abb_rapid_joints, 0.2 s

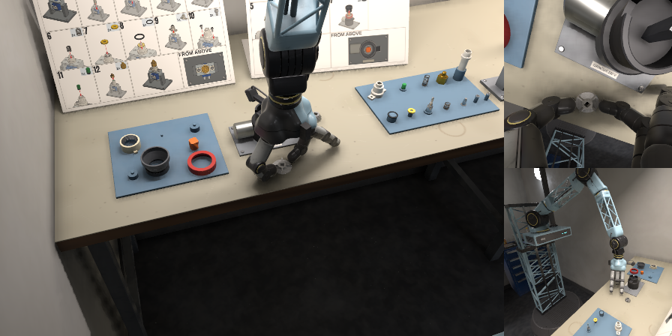R joints -25 57 -15 102 28 24 59, 695 146 4, 1 -2 -100, 37 -93 2, 36, tips 0 -32 158, 30 123 159, 0 28 160, -30 125 157. Torso joints 655. Base. Camera 87 403 693, 66 -20 -73, -30 -95 0
MoveAbsJ [-25.1,56.8,-15.1,102.3,28.3,24.2,58.7], vmax, fine, tool0;
g_MoveTo 35.9;
Set_thumb [0.0,-31.7,158.0];
Set_index [30.3,123.0,158.6];
Set_middle [0.0,27.5,160.2];
Set_ring [-30.3,124.6,156.9];
Set_torso [654.8];
Set_base [0.0,0.0,0.0];

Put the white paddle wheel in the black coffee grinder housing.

MoveAbsJ [-25.4,56.9,-15.3,102.3,28.2,24.1,58.9], vmax, fine, tool0;
g_MoveTo 16.4;
Set_thumb [0.0,-28.6,158.2];
Set_index [30.3,125.0,157.2];
Set_middle [0.0,23.1,160.0];
Set_ring [-30.3,124.3,156.4];
Set_base [0.1,0.0,0.0];
